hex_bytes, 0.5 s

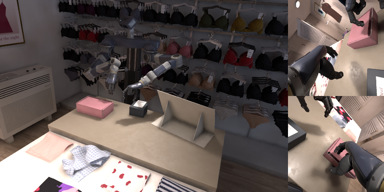R -209 668 1521, 0 100 2, -19 2 -98, 57, tips 15 11 124, 24 83 126, 6 83 125, -10 40 66, -22 39 59. L -66 648 1358, -23 89 -38, 91 33 24, 63, tips 15 -8 125, 24 -86 125, 6 -86 125, -10 -40 66, -21 -39 59. Base. Camera 820, 3 41 91, 100 -7 0

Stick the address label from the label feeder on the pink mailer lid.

80280280180080080067A8008008008008008008008008008008008008008008007FE80180280080080059580080080080080080080080080080080080080080080055178DB97
